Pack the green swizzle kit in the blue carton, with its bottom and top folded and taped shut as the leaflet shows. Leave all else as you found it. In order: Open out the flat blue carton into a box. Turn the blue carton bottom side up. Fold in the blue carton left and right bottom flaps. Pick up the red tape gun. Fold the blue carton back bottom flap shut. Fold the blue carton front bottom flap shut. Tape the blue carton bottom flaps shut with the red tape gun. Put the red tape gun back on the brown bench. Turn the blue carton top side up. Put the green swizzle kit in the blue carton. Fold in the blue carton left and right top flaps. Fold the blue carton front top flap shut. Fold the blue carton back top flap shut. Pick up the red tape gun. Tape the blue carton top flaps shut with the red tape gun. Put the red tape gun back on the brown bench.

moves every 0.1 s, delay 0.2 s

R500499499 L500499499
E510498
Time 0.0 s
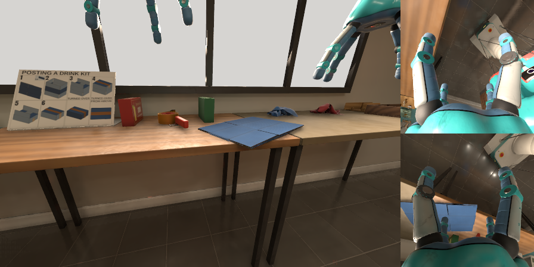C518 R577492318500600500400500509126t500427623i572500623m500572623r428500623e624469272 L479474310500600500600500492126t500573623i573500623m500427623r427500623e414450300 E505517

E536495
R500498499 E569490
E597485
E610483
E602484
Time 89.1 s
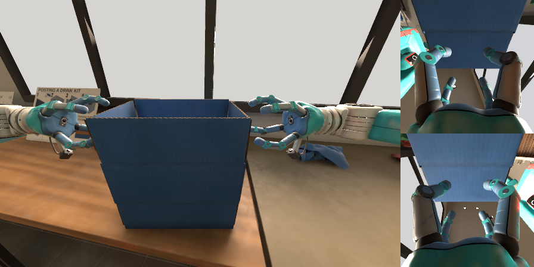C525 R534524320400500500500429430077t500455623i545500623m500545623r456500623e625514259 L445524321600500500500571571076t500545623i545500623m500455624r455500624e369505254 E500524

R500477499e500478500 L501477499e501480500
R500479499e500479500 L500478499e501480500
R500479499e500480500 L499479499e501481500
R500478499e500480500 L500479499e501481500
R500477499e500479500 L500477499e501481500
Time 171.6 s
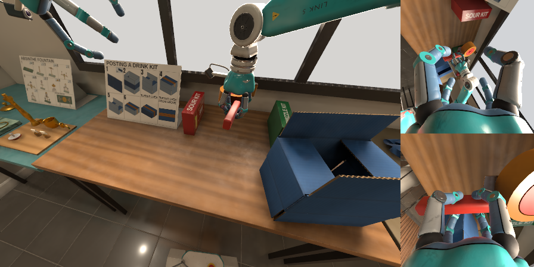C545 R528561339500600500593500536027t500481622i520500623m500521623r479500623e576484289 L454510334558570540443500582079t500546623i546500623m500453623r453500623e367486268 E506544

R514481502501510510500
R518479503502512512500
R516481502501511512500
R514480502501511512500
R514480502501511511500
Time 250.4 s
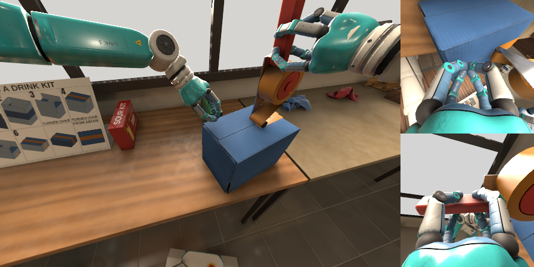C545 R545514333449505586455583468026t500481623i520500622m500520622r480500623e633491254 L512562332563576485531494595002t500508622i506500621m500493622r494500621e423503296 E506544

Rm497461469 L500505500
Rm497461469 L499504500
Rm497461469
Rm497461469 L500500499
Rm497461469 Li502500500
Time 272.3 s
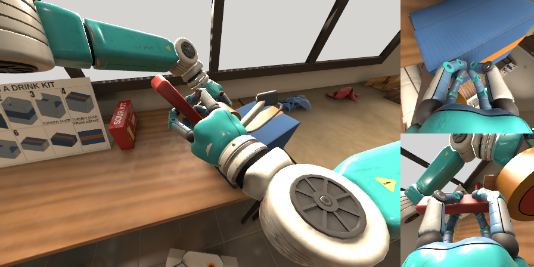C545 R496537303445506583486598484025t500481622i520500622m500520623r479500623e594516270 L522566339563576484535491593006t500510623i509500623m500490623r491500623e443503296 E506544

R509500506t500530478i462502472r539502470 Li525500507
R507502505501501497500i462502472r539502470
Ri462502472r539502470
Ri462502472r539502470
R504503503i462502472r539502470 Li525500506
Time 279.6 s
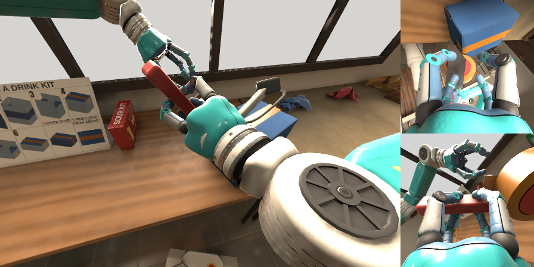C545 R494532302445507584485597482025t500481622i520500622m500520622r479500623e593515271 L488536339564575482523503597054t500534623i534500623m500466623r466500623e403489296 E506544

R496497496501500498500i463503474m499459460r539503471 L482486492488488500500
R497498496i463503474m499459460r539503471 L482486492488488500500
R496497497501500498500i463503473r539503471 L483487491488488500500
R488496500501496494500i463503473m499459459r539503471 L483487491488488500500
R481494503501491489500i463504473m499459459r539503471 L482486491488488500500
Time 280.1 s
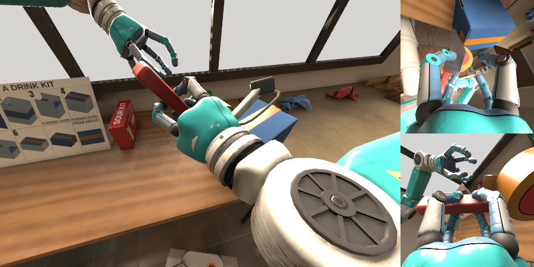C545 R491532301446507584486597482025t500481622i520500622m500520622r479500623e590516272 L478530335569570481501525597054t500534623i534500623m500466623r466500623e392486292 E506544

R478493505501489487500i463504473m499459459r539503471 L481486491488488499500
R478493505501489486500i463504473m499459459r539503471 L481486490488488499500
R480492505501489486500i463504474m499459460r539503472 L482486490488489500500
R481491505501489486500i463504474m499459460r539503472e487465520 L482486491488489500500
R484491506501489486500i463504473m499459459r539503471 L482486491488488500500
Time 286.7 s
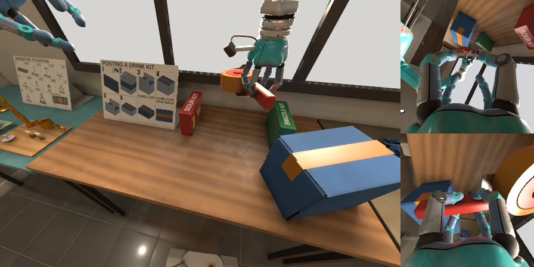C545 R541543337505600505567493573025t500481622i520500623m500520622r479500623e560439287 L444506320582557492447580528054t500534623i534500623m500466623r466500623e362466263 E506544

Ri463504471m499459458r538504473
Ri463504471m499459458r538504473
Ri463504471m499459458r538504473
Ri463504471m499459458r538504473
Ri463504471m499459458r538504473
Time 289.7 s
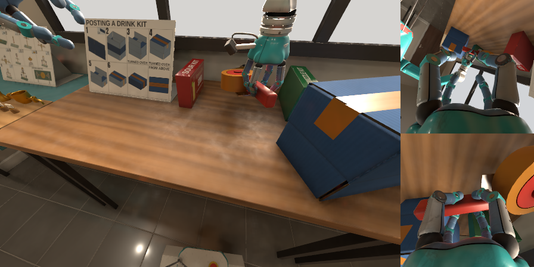C545 R541542337505600505567493573025t500481622i520500623m500520622r479500623e580449290 L445506320582557492447580528054t500534623i534500623m500466623r466500623e362468263 E506544

Ri462504470m499459458r538504474e504505501
Ri462504470m499459458r538504474e504505501
R499505499502500501500i462504470m499459458r538504474e503509502
R498515499503500502500i462504470m499459458r538504474
R499521498504499502500i462504470m499459458r538504474
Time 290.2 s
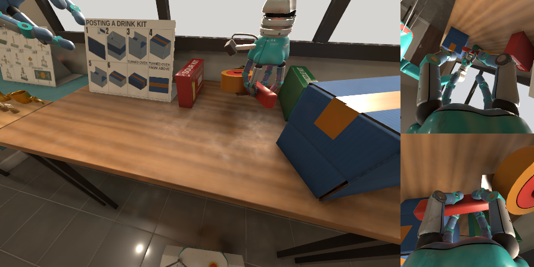C545 R541542337505600505567493573025t500481622i520500623m500520622r479500623e580449290 L445506320582557492447580527054t500534623i534500623m500466623r466500623e362468263 E506544

R498520498504499502500i462504470m499459458r538504474
R498520498504500501500i462504470m499459458r538504474
R498520500504500501500i462504470m499459458r538504474
R498521500504499502500i462504470m499459458r538504474
R498521499504499502500i462504470m499459458r538504474
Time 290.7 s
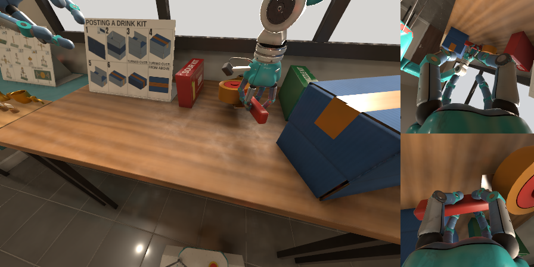C545 R540555337502599510567491574025t500481622i520500623m500520622r479500623e580457291 L445505320582557492447580528054t500534623i534500623m500466623r466500623e362468263 E506544

R499515499i462504470m499459458r538504474
R500507499i462504470m499459458r538504474
R500504500502500501500t500527482i462504470m499459458r538504474
R500505499i462504470m499459458r538504474
R499505499i462504470m499459458r538504474
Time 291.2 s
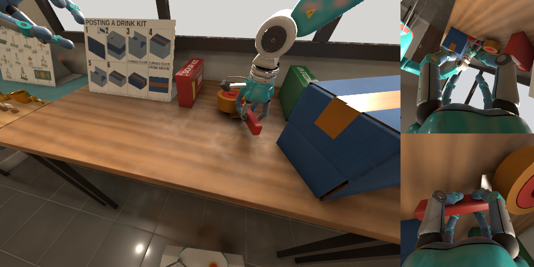C545 R539564337500599512567491574025t500481622i520500623m500520622r479500623e579464292 L445505320582557492447580528054t500534623i534500623m500466623r466500623e362468263 E506544

R499506499i462504470m499459458r538504474
R500505499i462504470m499459458r538504474
R500504499i462504470m499459458r538504473
R500502500i462504470m499459458r538504473
Ri462504470m499459458r538504473
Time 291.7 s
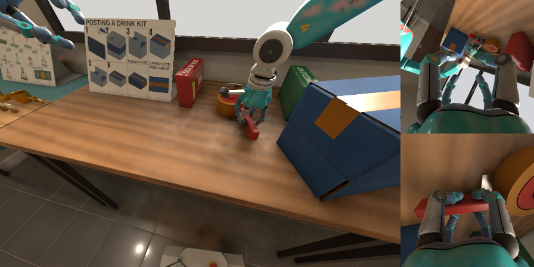C545 R539568337500599514567490574025t500481622i520500623m500520622r479500623e578467292 L445506320582557492447580528054t500534623i534500623m500466623r466500623e362468263 E506544

R500498499i462504470m499459458r538504473
Ri462504470m499459458r538504473
R500499499499500500500t500524485i466503475m499462467r534504478
Rt500511495i484502492m499480489r516502493
R500499499499500500500t500499500i501500500m500500501r499500500
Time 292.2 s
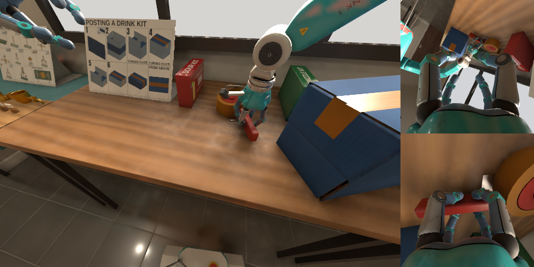C545 R539569337500599514567490574025t500481622i520500623m500520622r479500623e578468292 L445506320582557492447580527054t500534623i534500623m500466623r466500623e362468263 E506544

Rt500498500i502500500m500502500r498500500
Rt500497500i503500500m500503500r497500500
Rt500497500i503500500m500503500r497500500
R500499499t500489500i511500500m500511500r490500500
Rt500487500i513500500m500513500r488500499
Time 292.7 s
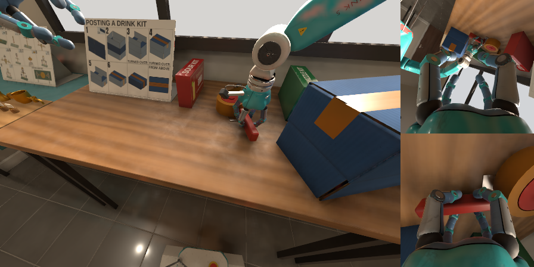C545 R539569337500599513567490574032t500477623i524500623m500523623r476500624e578468292 L445506320582557492447580528054t500534623i534500623m500466623r466500623e362468263 E506544

Rt500491500i509500499m500509500r491500499
Rt500497500i503500500m500503500r497500500
hold
Rt500501500
hold
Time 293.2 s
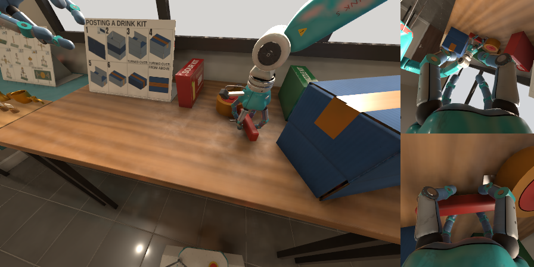C545 R539569337500599513567490574055t500465623i534500623m500534623r465500623e578468292 L445506320582557492447580528054t500534623i534500623m500466623r466500623e362468263 E506544

hold
R500497500
R499484500 L500498499505503500500
R499467500 L500498500510507499500
R500458499e507467498 L500498500512509498500
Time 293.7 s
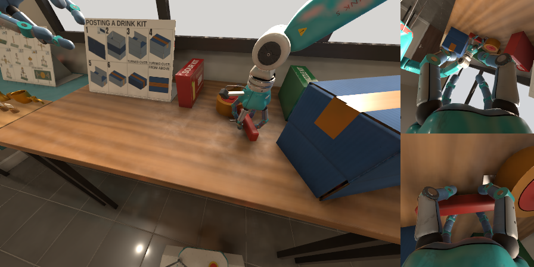C545 R539569337500599513567491574054t500466623i534500623m500534623r466500623e578468292 L445506320582557492447580528054t500534623i534500623m500466623r466500623e362468263 E506544

R501458498499501501500 L500499500513509499500
R503458497498503501500 L500499500513509499500
R504459497498504502500 L501498499513509498500
R504459498497506503500 L501498499513509498500
R504459497496507504500 L501498499513509499500
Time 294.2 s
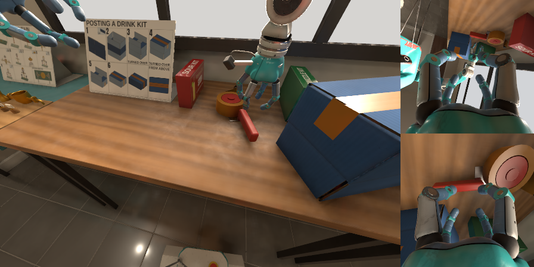C545 R540548337499599511569492572054t500466623i534500623m500534623r466500623e582454291 L445506320582557492456572554054t500534623i534500623m500466623r466500623e362470264 E506544

R505458497496508504500e513477492 L500497500513509499500
R505459496496509505500 L500498500513509499500
R505460495495510505500 L500498500513509499500
R506462494494510505500 L501499499513509499500
R507465495495511506500 L501498499513509499500
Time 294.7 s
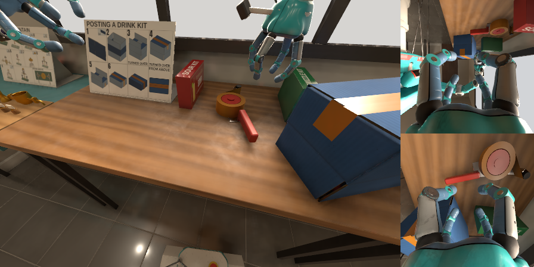C545 R542530336493600506578501563054t500466623i534500623m500534623r466500623e590442286 L445507321582557492467558574054t500534623i534500623m500466623r466500623e362472264 E506544

R508470494494511506500 L501498499513509498500
R510476493494512506500 L500498500513509498500
R510480493494513507500 L500498500513509499500
R511486492493514507500 L501498500513509499500
R512490491492515508500e516498490 L501498499513509499500
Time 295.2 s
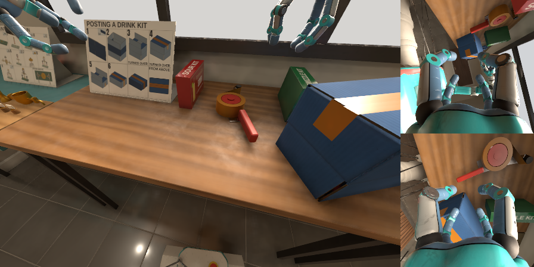C545 R545513333483599498588516545054t500466623i534500623m500534623r466500623e598436281 L445507321582557492482539590054t500534623i534500623m500466623r466500623e362475264 E506544

R513492491492515508500 L500498499513509499500
R513493491493515508500 L500498499513509499500
R512494490493515508500 L500498500512509498500
R513495491493515508500 L500498500513509498500
R513494491493515508500 L500498500513509499500
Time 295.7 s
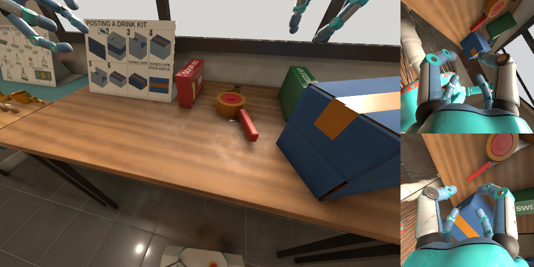C545 R552508328468594492593533516054t500466623i534500623m500534623r466500623e608435276 L445506321581557492499516599054t500534623i534500623m500466623r466500623e363477264 E506544

R513494490492515508500 L500498499513509499500
R513495491492515508500 L501498499513509499500
R513496492493514508500 L501499500513509499500
R513497492493514508500 L500498500513509499500
R513497492493515508500 L500497500512509498500
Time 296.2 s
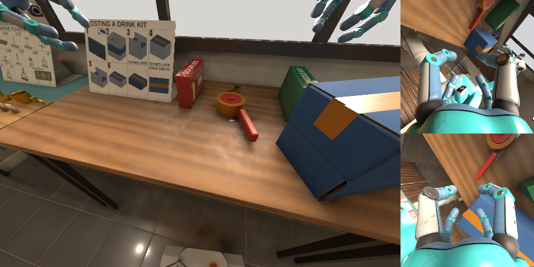C545 R559505324450586491586548482054t500466623i534500623m500534623r466500623e619437269 L445506321581558492518489598054t500534623i534500623m500466623r466500623e363479264 E506544

R512498491492515508500 L501498500513509498500
R512499491492515508500 L501499500513509499500
R512498491493515508500 L501498499513509499500
R513498491493515508500e514501482 L500498499513509499500
R513498490493515508500 L501498499513509499500
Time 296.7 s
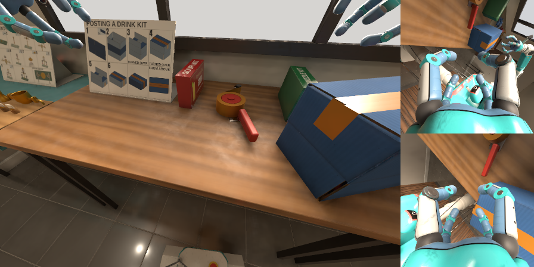C545 R565505320436577496569555453054t500466623i534500623m500534623r466500623e628440261 L446506322581558491533466588054t500534623i534500623m500466623r466500623e364482265 E506544

R513499490492515507500 L501498500513509498500
R513500490492514507500 L501498500512509498500
R512500491493514508500 L500498500512508499500
R508499494496510506500 L500498500509506499500
R503498497498504502500
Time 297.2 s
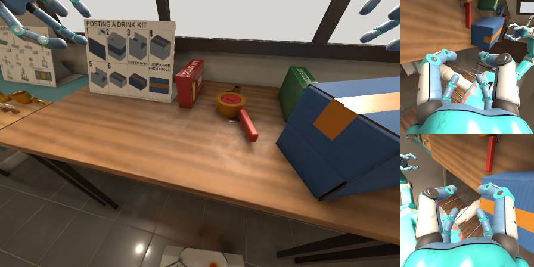C545 R571505315427568504547555431054t500466623i534500623m500534623r466500623e635442251 L446506322581557491545448573054t500534623i534500623m500466623r466500623e365485265 E506544

hold
hold
hold
B499500504
B498500511
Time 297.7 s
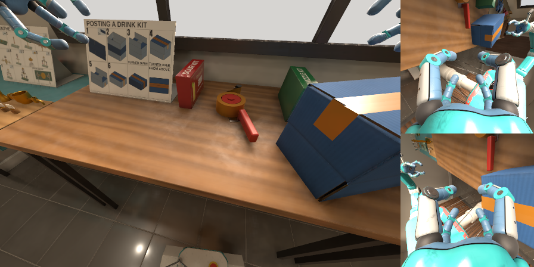C545 R573505314424564507538554425054t500466623i534500623m500534623r466500623e637443247 L446506322582557491548442566054t500534623i534500623m500466623r466500623e365485265 E506544

B496500522
R499498498 L499498497 B494500533
B492501542
R499499500 L499499499 B490503550
B489504559
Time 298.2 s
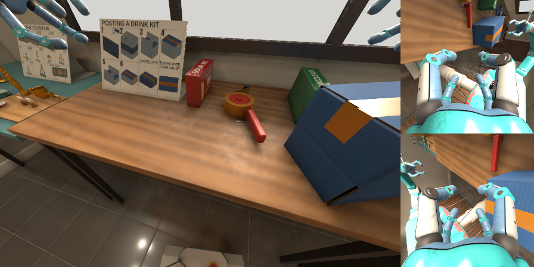C545 R573505314424564507538554425054t500466623i534500623m500534623r466500623e638443246 L446506322581557492548442566054t500534623i534500623m500466623r466500623e366485268 E506544

B488505570
R499498499 L499498499500499500500 B486506578
B485508586
R499498499 L499498499 B485509595
R499499500 B485511602
